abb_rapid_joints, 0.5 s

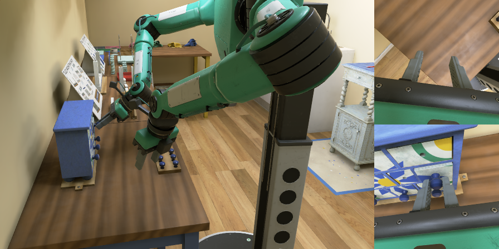R joints 74 32 -123 108 -3 -65 -66, 594 -114 128, 81 12 -58, 15 -99 0, 20. L joints 84 80 -123 134 -130 40 20, 390 297 185, 29 -31 -90, -74 -68 0, 46. Torso joints 856. Base. Camera 343 1092 625, -7 -92 -39, -100 7 1
T_ROB_R: MoveAbsJ [73.8,31.6,-122.8,107.8,-2.8,-65.2,-66.5], vmax, fine, tool0;
T_ROB_R: g_MoveTo 20.3;
T_ROB_L: MoveAbsJ [83.6,80.1,-122.5,134.1,-129.5,39.9,19.9], vmax, fine, tool0;
T_ROB_L: g_MoveTo 46.2;
Set_torso [855.6];
Set_base [0.0,0.0,0.0];

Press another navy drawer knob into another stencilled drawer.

T_ROB_R: MoveAbsJ [74.0,31.4,-122.6,107.1,-2.5,-64.5,-66.7], vmax, fine, tool0;
T_ROB_R: g_MoveTo 10.3;
